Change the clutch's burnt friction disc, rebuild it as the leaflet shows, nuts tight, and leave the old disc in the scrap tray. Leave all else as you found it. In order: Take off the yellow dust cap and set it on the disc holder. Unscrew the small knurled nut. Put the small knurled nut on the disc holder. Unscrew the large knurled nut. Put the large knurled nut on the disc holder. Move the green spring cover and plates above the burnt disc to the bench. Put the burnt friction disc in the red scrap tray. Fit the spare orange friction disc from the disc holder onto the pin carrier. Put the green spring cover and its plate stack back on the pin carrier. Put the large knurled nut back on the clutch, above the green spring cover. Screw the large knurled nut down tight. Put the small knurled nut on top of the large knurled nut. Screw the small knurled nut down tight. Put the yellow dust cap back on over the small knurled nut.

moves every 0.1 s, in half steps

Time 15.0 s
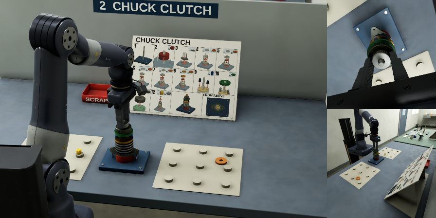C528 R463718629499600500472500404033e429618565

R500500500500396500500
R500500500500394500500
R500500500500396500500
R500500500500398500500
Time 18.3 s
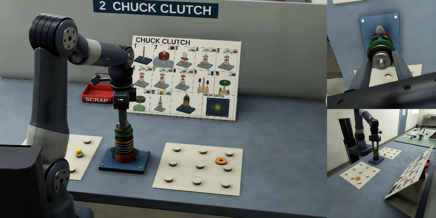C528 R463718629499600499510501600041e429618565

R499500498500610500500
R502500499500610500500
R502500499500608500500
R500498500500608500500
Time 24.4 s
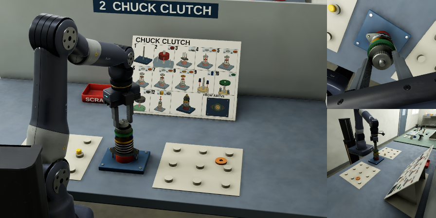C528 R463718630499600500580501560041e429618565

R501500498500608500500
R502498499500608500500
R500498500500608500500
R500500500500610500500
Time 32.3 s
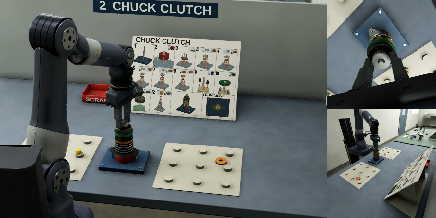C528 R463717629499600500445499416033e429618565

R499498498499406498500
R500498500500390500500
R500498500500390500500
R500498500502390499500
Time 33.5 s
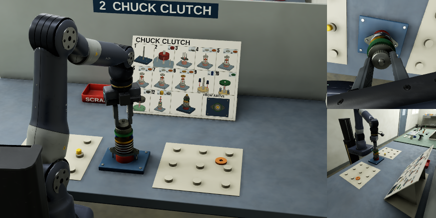C528 R463717629499600499593501538033e429618565

R498498501500390500500
R498498501500390500500
R498498501500390500500
R498498501500390500500
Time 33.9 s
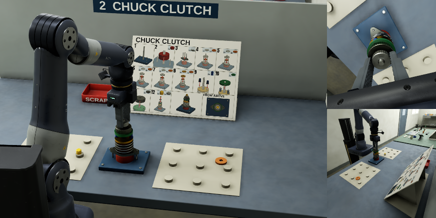C528 R463717629500600499534501594033e429618565

R498496501500392500500
R498496501500390500500
R498494499500392500500
R498494499500390500500
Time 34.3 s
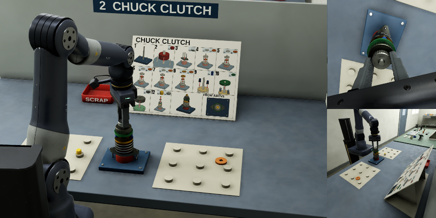C528 R463717629500600500453500589033e429618565

R498492499500396500500
R499494498500436500500
R499498498
hold
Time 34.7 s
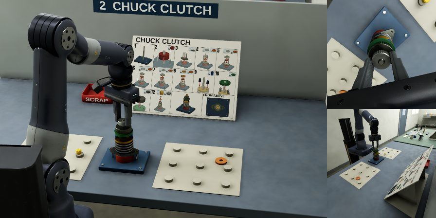C528 R463716629500600500423500564033e428618564

hold
R500492500500518500500
R500482500501538502500
R499470498501558502500
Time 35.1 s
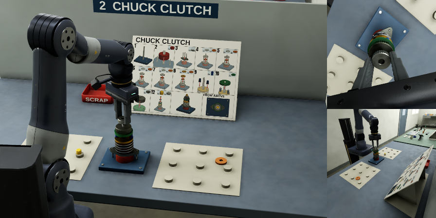C528 R463715630499600500433500574033e428618564

R501464498500576500500
R510466491500582500500
R522472483500582500500
R542492466500584500500
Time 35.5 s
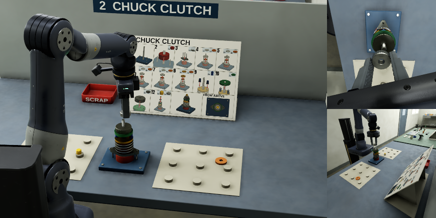C528 R467707627499600500495500600033e427617560

R559514453498584501500
R568532448498582501500
R568544448499582498500
R566554448499582498500
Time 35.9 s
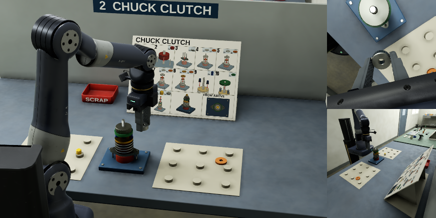C528 R481715616499600500555500583033e431617560

R562560450500584500500
R557564455500582500500
R554572456499582498500
R547578463498582499500
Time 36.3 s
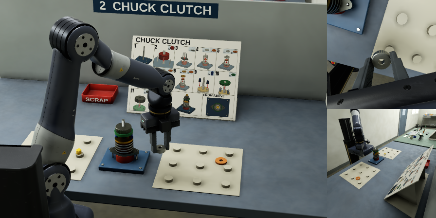C528 R494731606499600500594501534033e441620563

R539582469500584500500
R525578480500582500500
R513568488499578498500
R505550494499564498500
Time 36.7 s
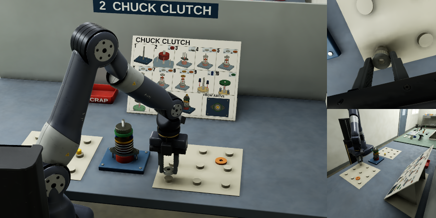C528 R499747602499600500597501475033e453626569

R499530498500548500500
R498514501500526500500
R498510501500508500510
hold
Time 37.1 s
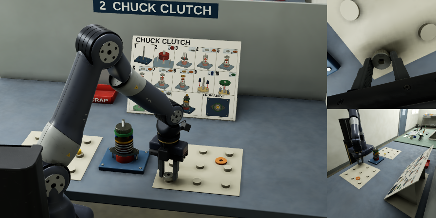C528 R499751603499600500591501459039e455628571

hold
hold
hold
hold
R500480500500522500500
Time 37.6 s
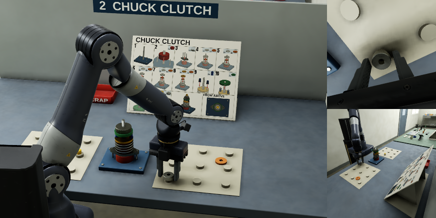C528 R499750603499600500591501457043e455628571

R498458501500546500500
R491434505500570500500
R481416514500590500518
R466408525500598500500
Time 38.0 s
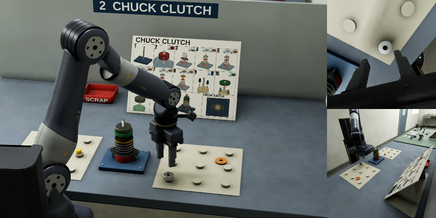C528 R496735605499600500553500415053e447623566

R452412536500598500500
R441416545500600500500
R436426549500600500500
R431434555501600502500
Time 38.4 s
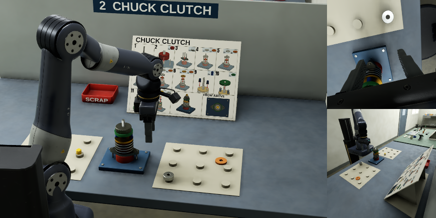C528 R483717615500600499480500402061e434618561

R426440558501602502500
R422454559501600502500
R426470558502600501500
R443496545502600499500
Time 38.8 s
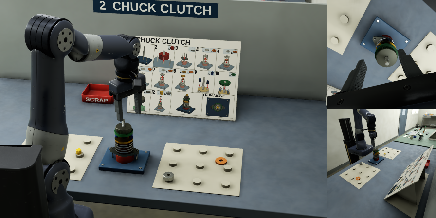C528 R467708627500600500418500443061e428617560

R463522528500600500500
R483542514501600502500
R495552504502596501500
R499546498501578502500
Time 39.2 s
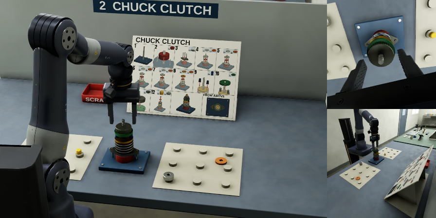C528 R463718629499600500401500512061e428618564

R501534498500558500500
R502524499500530500500
R500514500502508499477
R500506500
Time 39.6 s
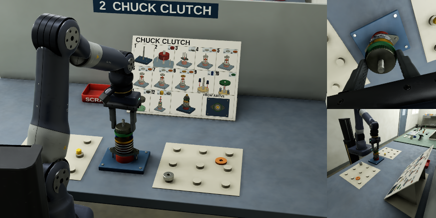C528 R463722630500600500405500531052e430619567

R499500498500500500500
hold
hold
hold
R499500498500456500500
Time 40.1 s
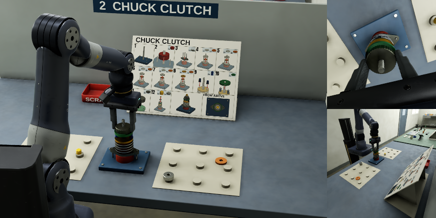C528 R463722630500600500404500527051e430619567

R499500498500412500500
R499500498500396500500
R499500498500396500500
R499500498500396500500
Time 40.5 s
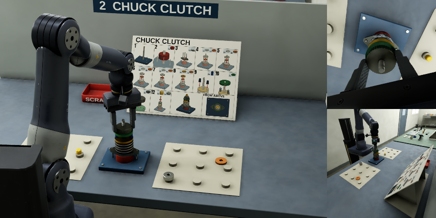C528 R463722630499600500412499452051e430619567

R499500498500396500500
R499500498500396500500
R499500498500396500500
R500500500500396500500
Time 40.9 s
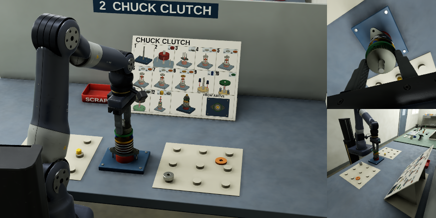C528 R463722629499600500472500404051e430619567

R500500500500396500500
R500500500500398500500
R500500500500398500500
R500500500500396500500
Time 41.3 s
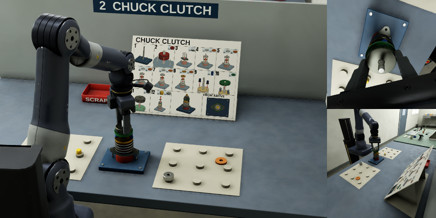C528 R463722629499600500548500412051e430619567

R500500500502396499500
R500500500502396499500
R500500500500398500500
R500500500500396500500
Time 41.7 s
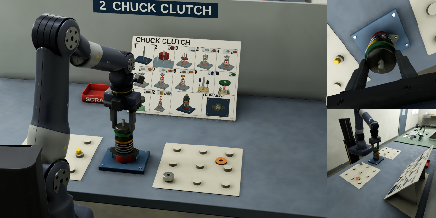C528 R463722629499600500596501472051e430619567

R500500500500396500500
R500500500500396500500
R498500501500396500500
R498500501500396500500
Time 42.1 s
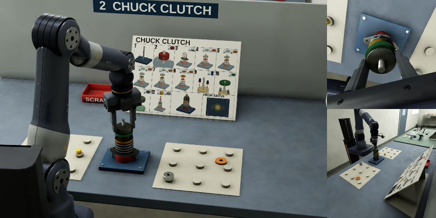C528 R463722629499600499592501539051e430619567

R498500501500396500500
R498500501500396500500
R498500501500396500500
R498500501502396499500
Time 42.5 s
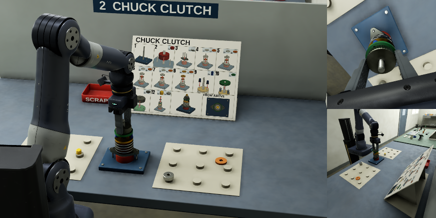C528 R463722629499600499527501596051e430619567

R498500501500396500500
R498500501500398500500
R498500501500396500500
R498500499500396500500
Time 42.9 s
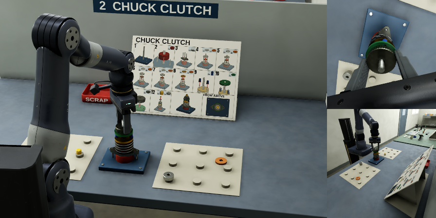C528 R463722629500600499451500587051e430619567

R498500499500402500510
R498500499500440500508
hold
hold
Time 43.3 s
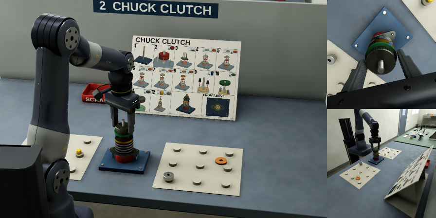C528 R463722629500600499423500564059e430619567

R502498499500500500500
hold
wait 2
R499500498500546500500
R499500498500592500500
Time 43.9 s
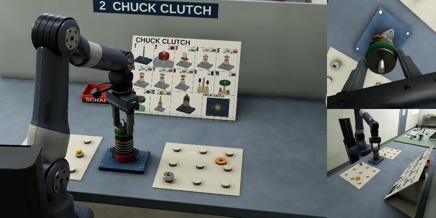C528 R463722629500600499433500574059e430619567

R500500500500608500500
R500500500502612499500
R500500500502610499500
R499498498501610502500
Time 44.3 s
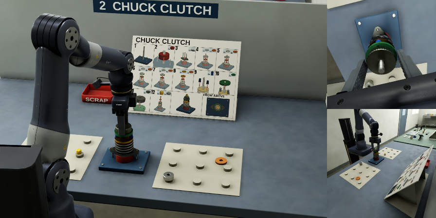C528 R463722629500600500519500598059e430619567

R499500498501610502500
R500500500500610500500
R500500500498610501500
R499498498500610500500
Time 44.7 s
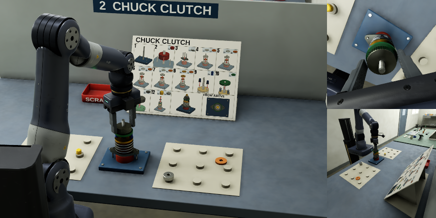C528 R463722630499600500586501551059e430619567

R501498498500608500500
R500500500500610500500
R500500500500610500500
R500500500501610502500
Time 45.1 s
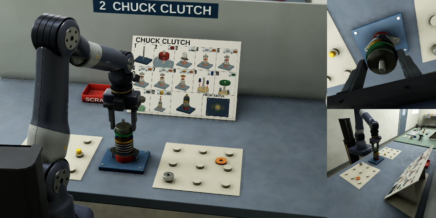C528 R463722630500600500598500480059e430619567

R499500498501608502500
R499500498500610500500
R500498500500608500500
R500498500500610500500
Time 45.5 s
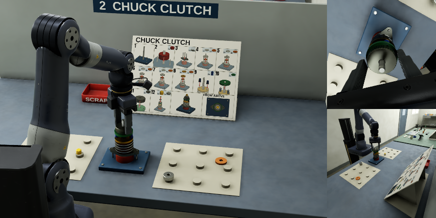C528 R463722630499600500543500410059e430619567

R501500498500610500500
R499500498500610500500
R500500500500610500500
R500498500500602500500
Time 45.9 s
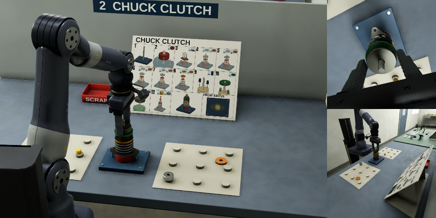C528 R463722629499600499463499407059e430619567

R500498500500564500500
hold
hold
R501500498502500499480
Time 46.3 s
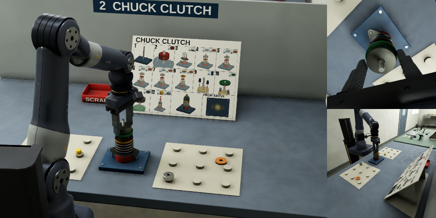C528 R463722630500600500446499416059e430619567

hold
R499500498500500500500
hold
R500500500500492500500
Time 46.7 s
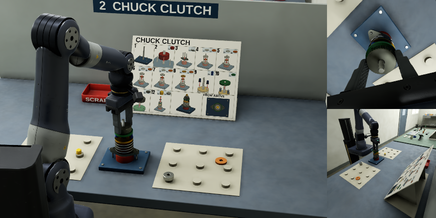C528 R463722629500600500446500416051e430618567

R500500500500454500500
R500500500500412500500
R500500500500394500500
R500500500500390500500
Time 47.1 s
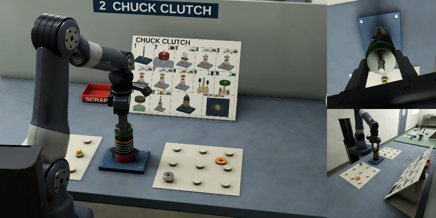C528 R463722629499600500508500400051e430618567

R500500500500390500500
R500500500500392500500
R500500500500392500500
R500500500499390498500
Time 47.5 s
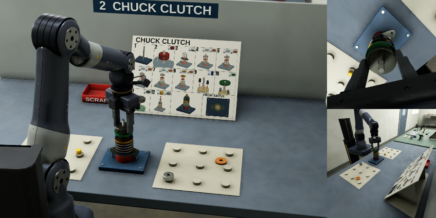C528 R463722629499600500579501438051e430619567

R500500500499390498500
R500500500500388500500
R500500500500390500500
R500500500499390498500
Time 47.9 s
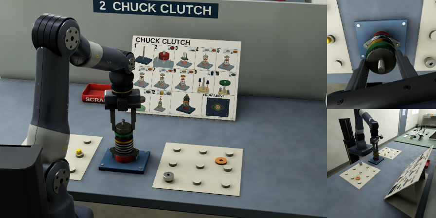C528 R463722629499600500598501518051e430619567

R500500500501390498500
R500500500502390499500
R500500500502392499500
R500500500501390498500
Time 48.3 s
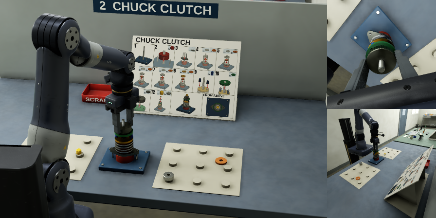C528 R463722629499600499553501585051e430619567

R500500500502390499500
R498500501502390499500
R498500501502390499500
R498500501502390499500
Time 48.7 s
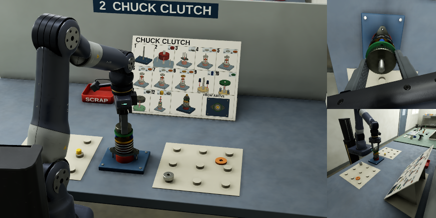C528 R463722629499600499483501599051e430619567

R500500500502390499500
R500500500502398499510
R500500500502436499508
R500500500500478500500
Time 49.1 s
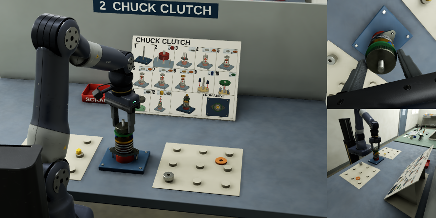C528 R463722630500600499423500564059e430619567

R499498498
hold
hold
hold
R500500500502546501500
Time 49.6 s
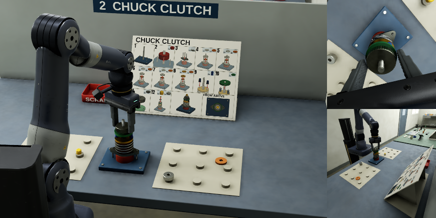C528 R463722629500600499423500564059e430619567

R500500500502592501500
R499500498500610500500
R499500498498608501500
R500498500500610500500
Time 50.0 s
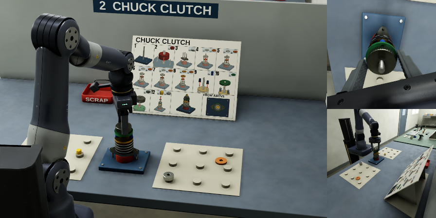C528 R463722629499600500489500599059e430619567

R502498499500610500500
R499500498500608500500
R500500500500608500500
R500500500500610500500
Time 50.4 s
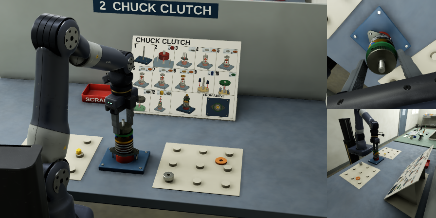C528 R463722629500600500566500575059e430618567

R499500498501610502500
R499500498501610502500
R502498499500610500500
R500498500500610500500
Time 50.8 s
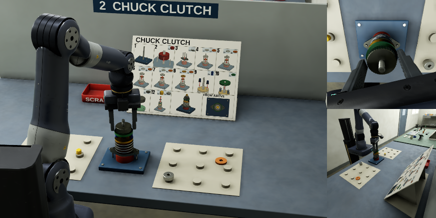C528 R463722629499600500600501502059e430618567

R500500500500610500500
R499500498500610500500
R499500498500610500500
R500498500501608502500
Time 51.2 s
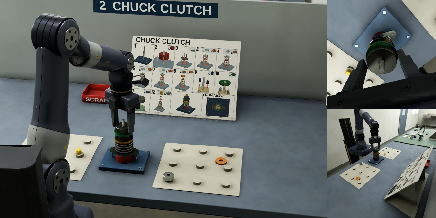C528 R463722629500600500568500427059e430618567

R500498500501610502500
R502500499500610500500
R499500498500610500500
R499500498500610500500
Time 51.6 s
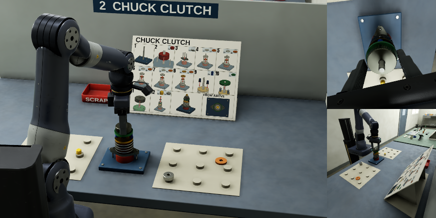C528 R463722629499600500492500400059e430619567

R500500500500602500500
R500500500500564500500
R500498500500522500500
hold
